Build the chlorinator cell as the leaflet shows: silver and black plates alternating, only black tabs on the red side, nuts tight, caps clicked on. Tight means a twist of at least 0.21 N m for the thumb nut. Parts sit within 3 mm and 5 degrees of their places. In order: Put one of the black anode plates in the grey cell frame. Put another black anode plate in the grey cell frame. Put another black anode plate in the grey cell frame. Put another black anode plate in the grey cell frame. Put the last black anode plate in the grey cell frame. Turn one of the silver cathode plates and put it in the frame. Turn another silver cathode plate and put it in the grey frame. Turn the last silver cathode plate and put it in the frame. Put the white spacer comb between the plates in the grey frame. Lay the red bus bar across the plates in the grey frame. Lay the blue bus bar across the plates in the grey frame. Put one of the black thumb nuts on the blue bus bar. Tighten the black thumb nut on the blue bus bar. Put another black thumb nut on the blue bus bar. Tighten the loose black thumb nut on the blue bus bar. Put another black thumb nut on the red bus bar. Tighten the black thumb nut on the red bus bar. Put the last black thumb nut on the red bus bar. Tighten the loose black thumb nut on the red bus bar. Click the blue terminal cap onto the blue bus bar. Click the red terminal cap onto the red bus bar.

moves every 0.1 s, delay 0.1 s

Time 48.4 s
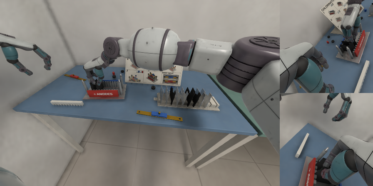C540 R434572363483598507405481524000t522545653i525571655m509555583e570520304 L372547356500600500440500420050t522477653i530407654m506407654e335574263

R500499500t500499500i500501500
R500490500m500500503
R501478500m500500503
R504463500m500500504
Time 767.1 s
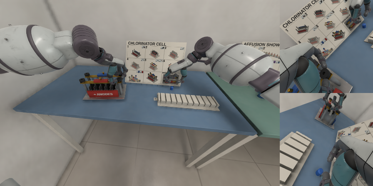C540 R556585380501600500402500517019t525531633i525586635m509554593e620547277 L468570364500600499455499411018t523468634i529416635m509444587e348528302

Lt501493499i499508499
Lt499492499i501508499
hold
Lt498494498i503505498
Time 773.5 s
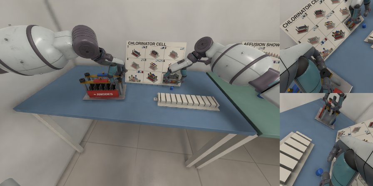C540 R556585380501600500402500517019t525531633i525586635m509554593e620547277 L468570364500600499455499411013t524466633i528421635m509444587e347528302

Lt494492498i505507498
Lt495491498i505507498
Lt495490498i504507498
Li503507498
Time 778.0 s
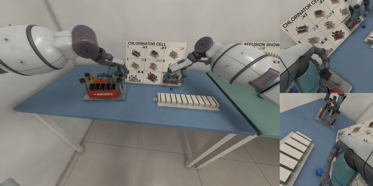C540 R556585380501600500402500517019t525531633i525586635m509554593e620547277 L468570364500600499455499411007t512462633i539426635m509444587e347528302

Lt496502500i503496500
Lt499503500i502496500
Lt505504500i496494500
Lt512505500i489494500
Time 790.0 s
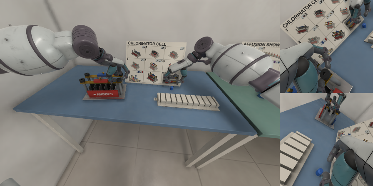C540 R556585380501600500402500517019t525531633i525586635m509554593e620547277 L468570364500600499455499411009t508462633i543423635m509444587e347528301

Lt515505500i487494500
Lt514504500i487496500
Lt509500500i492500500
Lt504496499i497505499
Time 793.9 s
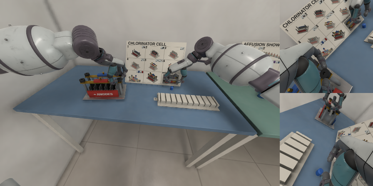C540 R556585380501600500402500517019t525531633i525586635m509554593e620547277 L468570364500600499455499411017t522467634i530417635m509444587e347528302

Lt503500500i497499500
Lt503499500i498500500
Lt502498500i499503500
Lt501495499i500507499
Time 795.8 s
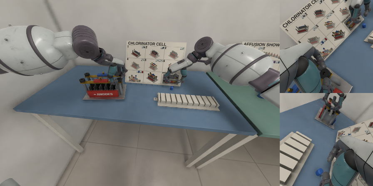C540 R556585380501600500402500517019t525531633i525586635m509554593e620547277 L468571364500600499455499411015t524467634i527418635m509444587e347528302

Lt501501499
Li499500500
hold
Lt499500500m500500501
Lt499501500i499499500m500502505
Lm500501505
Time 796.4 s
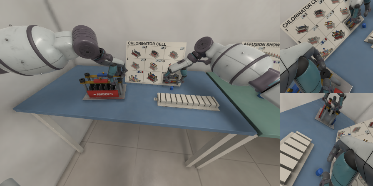C540 R556585380501600500402500517019t525531633i525586635m509554593e620547277 L468571364500600499455499411018t524468633i526416635m509444587e348528302

Lm500501505
hold
Li499499500
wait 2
Lt500497500i500503500
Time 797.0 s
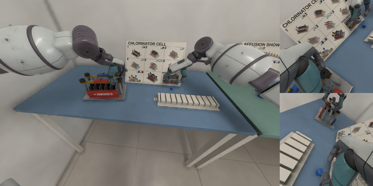C540 R556585380501600500402500517019t525531633i525586635m509554593e620547277 L468571364500600499455499411019t524469633i525414635m509445593e348528302

Lt500495501i500504501
Lt500496500i500504500
Lt500502500i500505500
Li500505500
Li500502500
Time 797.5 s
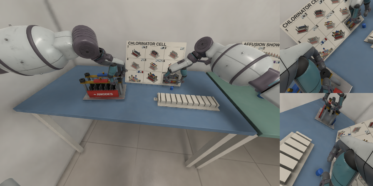C540 R556585380501600500402500517019t525531633i525586635m509554593e620547277 L468570364500600499455499411015t524467633i526419635m509445593e348528302

Lt500498499i500501499m500500499
Lt501494499i501503498m500501496
Lt501492498i501505497
Lt501494498i501505498m500500496
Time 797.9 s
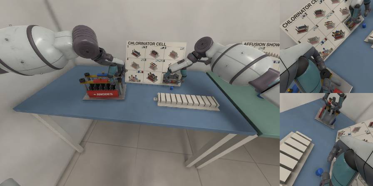C540 R556585380501600500402500517019t525531633i525586635m509554593e620547277 L468571364500600499455499411014t524468633i526421635m509446592e348528302

Lt500493498i501507498m500500496
Lm500500496
Lm500500496
Lm500500496
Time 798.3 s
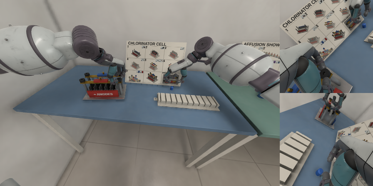C540 R556585380501600500402500517019t525531633i525586635m509554593e620547277 L468571364500600499455499411012t524466633i526421635m509446586e347528302

hold
Lm500500496
hold
hold
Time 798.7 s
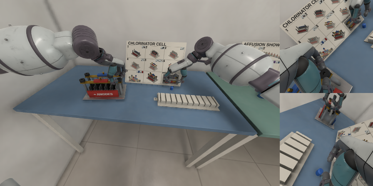C540 R556585380501600500402500517019t525531633i525586635m509554593e620547277 L468571364500600499455499411012t524466633i526421635m509446582e347528302

Lm500499498
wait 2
Lt501496499i501503499m500501502
Lt500502500i500496500m500501504
Lt500503500i500495500m500501504
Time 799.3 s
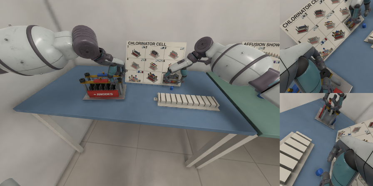C540 R556585380501600500402500517019t525531633i525586635m509554593e620547277 L468570364500600499455499411012t524466633i526421635m509446580e347528302

Lm500500504
Lm500500503
Lm500500503
Lt500499500i500501500
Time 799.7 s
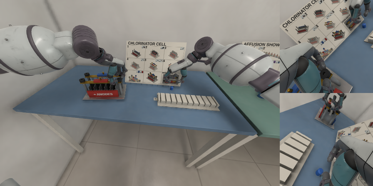C540 R556585380501600500402500517019t525531633i525586635m509554593e620547277 L468571364500600499455499411017t524469633i526416635m509446585e347528302

Lt500496499i500505499m500500502
Lt501492498i501509498
Lt501489497i501511497
Lt499490498i502509498
Lt498491498m500500501
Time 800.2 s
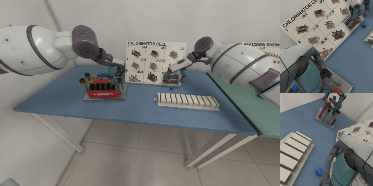C540 R556585380501600500402500517019t525531633i525586635m509554593e620547277 L468571364500600499455499411012t524466633i526421634m509446587e348528302

Lt497491497i503509497
Lt497490497i504509497
Lt496489497i505510497
Lt496488497i504510496
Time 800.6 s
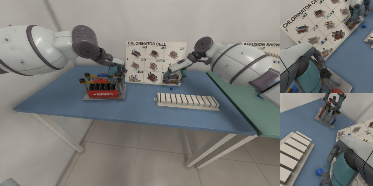C540 R556585380501600500402500517019t525531633i525586635m509554593e620547277 L468570364500600499455499411011t520465634i529422635m509446588e347528302

Lt497487497i503510496
Lt499487497i502510496
Lt500488497
Lt497499500i503501500
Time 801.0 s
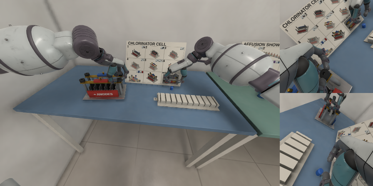C540 R556585380501600500402500517019t525531633i525586635m509554593e620547277 L468570364500600499455499411005t512461633i537426635m509446588e347528302

Lt496502500i503497501
Lt496503500i503496500
Lt501504500i500495500
Lt508505500i493493500
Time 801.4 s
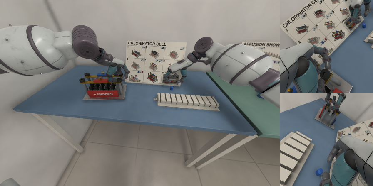C540 R556585380501600500402500517019t525531633i525586635m509554593e620547277 L468571364500600499455499411006t507462633i542425635m509446588e348528302

Lt514505500i487493500m500500501
Lt514504500i486495500
Lt510500499i492501499
Lt505495498i497507498
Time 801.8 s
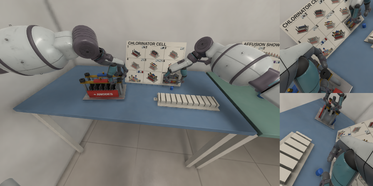C540 R556585380501600500402500517019t525531633i525586635m509554593e620547277 L468571364500600499455499411016t520467634i530417635m509446588e348528302

Lt502491498i500511498
Lt499490498i501510498
hold
Lt498491497i503508497
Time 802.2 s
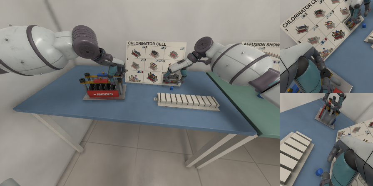C540 R556585380501600500402500517019t525531633i525586635m509554593e620547277 L468571364500600499455499411011t524465633i526422635m509446589e347528302

Lt497490497i504508497
Lt496490497i505509497
Lt496489497i505510497
Lt497488497i504510497
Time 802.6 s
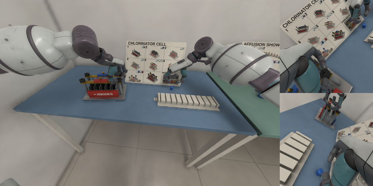C540 R556585380501600500402500517019t525531633i525586635m509554593e620547277 L468570364500600499455499411010t519464633i531422635m509446589e348528302

Lt498488497i502510497
Lt499488497
Lt497497500i503502500
Lt496500500i504499500
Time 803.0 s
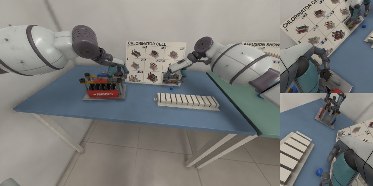C540 R556585380501600500402500517019t525531633i525586635m509554593e620547277 L468570364500600499455499411005t511461633i538426635m509446589e347528302

Lt496502500i504497500
Lt499503500i501496500
Lt505505500i495494500
Lt512505500i489493500
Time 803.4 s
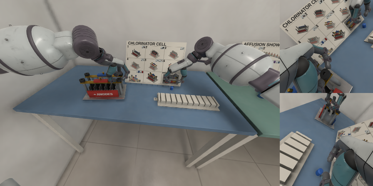C540 R556585380501600500402500517019t525531633i525586635m509554593e620547277 L468571364500600499455499411007t507462633i542424635m509446589e348528302

Lt515505500i486494500
Lt512502499i490498499
Lt506497499i495504499
Lt502492498i499510498
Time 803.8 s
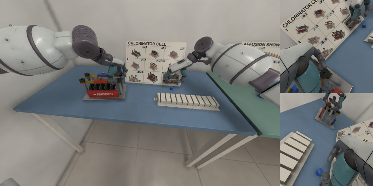C540 R556585380501600500402500517019t525531633i525586635m509554593e620547277 L468571364500600499455499411016t522468633i528417635m509446589e348528302

Lt501490498i500511498
Lt499491497i501509497
Li503508497
Lt498490497i504508497
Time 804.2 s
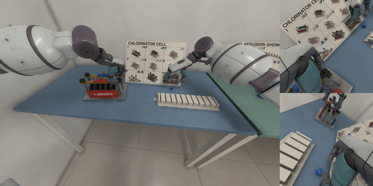C540 R556585380501600500402500517019t525531633i525586635m509554593e620547277 L468571364500600499455499411011t523466633i526422635m509446589e347528302

Lt497490498i505509497
Lt496489497i505510496
Lt496488497
Lt497487497i503510496
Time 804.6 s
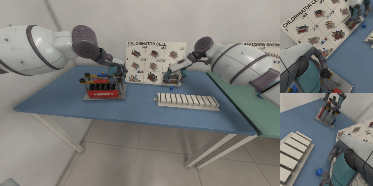C540 R556585380501600500402500517019t525531633i525586635m509554593e620547277 L468570364500600499455499411010t518464633i533423635m509446589e347528302

Lt498487498i501510497
Lt500488497i500510497
Lt497499500i503501500
Lt496502500i503497500
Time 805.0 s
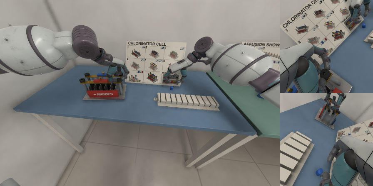C540 R556585380501600500402500517019t525531633i525586635m509554593e620547277 L468570364500600499455499411004t510460634i539426635m509446589e347528302

Lt497503500
Lt502504500i498494500
Lt510505500i492493500
Lt515505500i487493500
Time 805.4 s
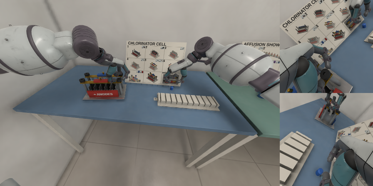C540 R556585380501600500402500517019t525531633i525586635m509554593e620547277 L468571364500600499455499411008t507463633i542423635m509446589e348528302

Lt514503500i488497500
Lt508499499i492502499
Lt503494498i497508498
Lt501490497i500511497
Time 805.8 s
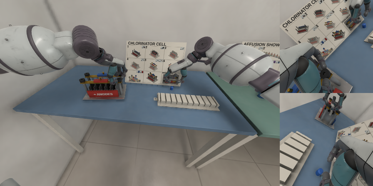C540 R556585380501600500402500517019t525531633i525586635m509554593e620547277 L468571364500600499455499411015t523467633i527417635m509446589e348528302

Lt499491498i501510498
Li502509498
Lt498491497i503509497
Lt497490497i504509497
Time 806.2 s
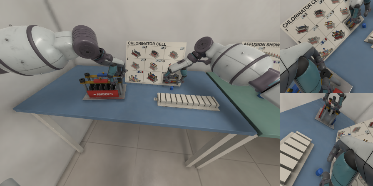C540 R556585380501600500402500517019t525531633i525586635m509554593e620547277 L468570364500600499455499411011t523465634i526422635m509446589e347528302

Lt496489497i505509496
Lt496489497i505510496
Lt497488497i504510496
Lt498488497i502510497
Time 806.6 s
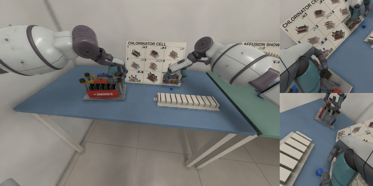C540 R556585380501600500402500517019t525531633i525586635m509554593e620547277 L468571364500600499455499411008t516463633i533423635m509446589e347528302

Li500510497
Lt496498500i503501500
Lt496502500i504498500
Lt496503500i504496500
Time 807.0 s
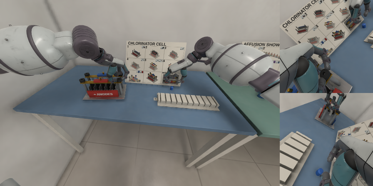C540 R556585380501600500402500517019t525531633i525586635m509554593e620547277 L468570364500600499455499411003t510460633i539427635m509446589e348528302

Lt500504500i501495500
Lt507505500i494494500
Lt513505500i488494500
Lt515504500i486495500
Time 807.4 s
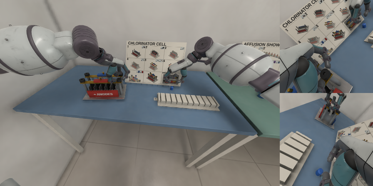C540 R556585380501600500402500517019t525531633i525586635m509554593e620547277 L468571364500600499455499411010t509464633i541421635m509446589e348528302

Lt510501500i490499500
Lt506496499i496505499
Lt502491498i500510498
Lt501490497i501511497
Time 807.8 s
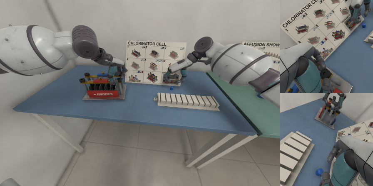C540 R556585380501600500402500517019t525531633i525586635m509554593e620547277 L468571364500600499455499411015t524467633i527418635m509446589e348528302

Lt498491497i501509497
Li502508497
Lt497490497i504508497
Lt496490497i505509497
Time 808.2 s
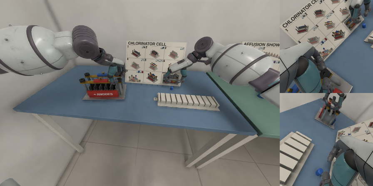C540 R556585380501600500402500517019t525531633i525586635m509554593e620547277 L468571364500600499455499411011t523465633i527422635m509446589e347528302

Lt496489497i505510497
Lt496488497i504510496
Lt496487497i502510496
Lt497487497i501510496
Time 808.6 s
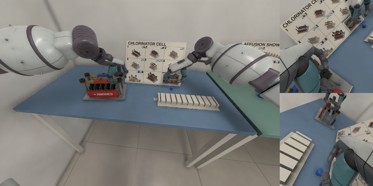C540 R556585380501600500402500517019t525531633i525586635m509554593e620547277 L468571364500600499455499411008t516464633i535424635m509446589e347528302

Li499510497
Lt495499500i504500500
Lt494502499i503497500
Lt496503500i502496500
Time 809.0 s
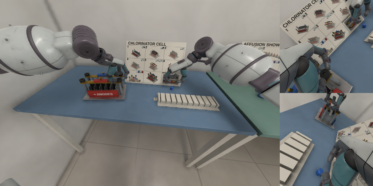C540 R556585380501600500402500517019t525531633i525586635m509554593e620547277 L468570364500600499455499411004t511461634i540427635m509446589e348528302

Lt503504500i497494500
Lt511505500i491493500
Lt515505500i486494500
Lt513503500
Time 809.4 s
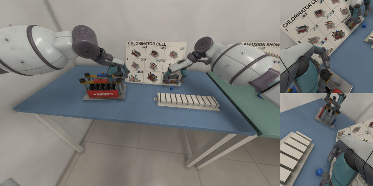C540 R556585380501600500402500517019t525531633i525586635m509554593e620547277 L468571364500600499455499411012t512465633i538420635m509446589e348528302

Lt508498499i494503499
Lt503493498i498509498
Lt501490497i500511497
Lt499490498i501509498
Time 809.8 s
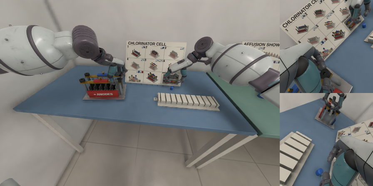C540 R556585380501600500402500517019t525531633i525586635m509554593e620547277 L468571364500600499455499411013t524466633i527420634m509446589e347528302

Lt498491498i502508498
Lt497491497i503508497
L500501500t496490497i504509497
Lt495489497i505510497
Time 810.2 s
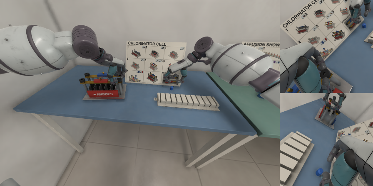C540 R556585380501600500402500517019t525531633i525586635m509554593e620547277 L468570364500600499455499411011t522465634i528422635m509446589e347528302

Lt494488497i505510497
Lt495487497i504511496
Lt496487497i503511496
Lt497487497
